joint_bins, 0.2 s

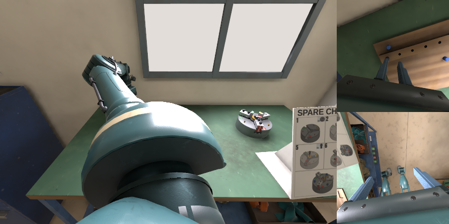R joints 107 18 -73 76 -79 115 -117, 475 -74 333, 0 0 -100, 0 -100 0, 110. L joints 67 119 -110 42 129 -73 -37, -60 801 81, 1 0 -100, 74 -68 1, 26. Torso joints 361. Base. Head 80 34. Camera 45 87 488, 15 82 -56, 98 -18 0

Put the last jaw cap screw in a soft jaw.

128 128 128 128 128 128 128 255 143 122 114 107 129 123 115 61 128 128 128 128 128 128
